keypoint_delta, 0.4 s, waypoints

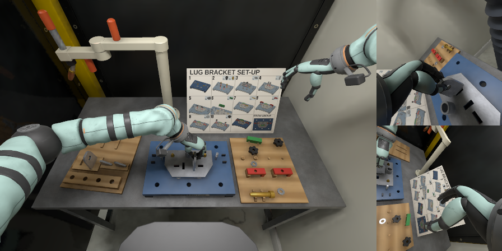R 315 337 397, 0 100 -1, -65 1 76, 60, tips 13 3 104, 18 76 105, 3 76 105. L 22 544 298, 0 100 0, -100 0 2, 3, tips 13 -32 104, 20 -48 105, 6 -48 105. Base. Head 0 50. Camera 690, 0 78 62, 100 0 0

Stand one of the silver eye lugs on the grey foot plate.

R500500500497500503503500497t500500500i500500500m500500500 L500512501504500500495500500t502483493i498508497m499508497 B500500500
